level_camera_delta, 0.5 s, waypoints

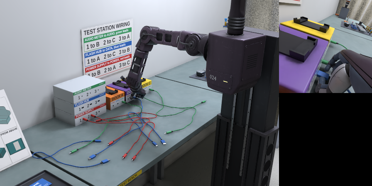R -22 775 1875, -31 90 31, 68 -1 73, 8, tips 17 24 92, 15 53 92, 6 36 56, -8 35 49, -18 34 45. Base. Camera 1642, 0 37 93, 100 -1 0

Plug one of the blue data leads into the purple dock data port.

R507482495500500500501t500500500i500502500m500500501r500500502l501500502 B500500500
